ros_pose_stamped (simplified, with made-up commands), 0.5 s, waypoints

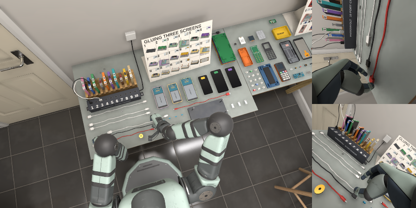R 422 -101 114, -1 24 -97, 100 0 -1, 14, tips 12 20 104, 13 59 105, 6 36 63, -8 34 55. L 405 243 20, -1 59 -81, -100 -2 0, 13, tips 13 -22 105, 13 -57 106, 6 -37 62, -8 -34 56. Base. Camera 230 -40 1253, 25 -9 -96, -28 -96 2
right_pose: {position: {x: 0.4221, y: -0.1007, z: 0.1138}, orientation: {x: -0.702, y: -0.702, z: -0.084, w: 0.089}}
right_gripper: {position: 0.0143}
right_thumb: {thumb_x: 0.0123, thumb_y: 0.0205, thumb_z: 0.1040}
right_index: {index_x: 0.0126, index_y: 0.0585, index_z: 0.1049}
right_middle: {middle_x: 0.0057, middle_y: 0.0361, middle_z: 0.0625}
right_ring: {ring_x: -0.0084, ring_y: 0.0337, ring_z: 0.0553}
left_pose: {position: {x: 0.4054, y: 0.2426, z: 0.0198}, orientation: {x: -0.679, y: 0.666, z: 0.221, w: 0.215}}
left_gripper: {position: 0.0126}
left_thumb: {thumb_x: 0.0127, thumb_y: -0.0216, thumb_z: 0.1046}
left_index: {index_x: 0.0127, index_y: -0.0569, index_z: 0.1057}
left_middle: {middle_x: 0.0055, middle_y: -0.0369, middle_z: 0.0623}
left_ring: {ring_x: -0.0081, ring_y: -0.0339, ring_z: 0.0559}
base: {forward: 0.0000, left: 0.0000, turn_left: 0.000}

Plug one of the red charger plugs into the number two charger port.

right_pose: {position: {x: 0.4224, y: -0.1004, z: 0.1140}, orientation: {x: -0.701, y: -0.701, z: -0.089, w: 0.092}}
right_gripper: {position: 0.0140}
right_thumb: {thumb_x: 0.0125, thumb_y: 0.0208, thumb_z: 0.1040}
right_index: {index_x: 0.0125, index_y: 0.0577, index_z: 0.1049}
right_middle: {middle_x: 0.0056, middle_y: 0.0367, middle_z: 0.0619}
right_ring: {ring_x: -0.0084, ring_y: 0.0337, ring_z: 0.0554}
left_pose: {position: {x: 0.4043, y: 0.2414, z: 0.0110}, orientation: {x: -0.679, y: 0.666, z: 0.221, w: 0.214}}
left_gripper: {position: 0.0130}
left_thumb: {thumb_x: 0.0127, thumb_y: -0.0220, thumb_z: 0.1046}
left_index: {index_x: 0.0126, index_y: -0.0567, index_z: 0.1057}
left_middle: {middle_x: 0.0055, middle_y: -0.0369, middle_z: 0.0627}
left_ring: {ring_x: -0.0080, ring_y: -0.0339, ring_z: 0.0560}
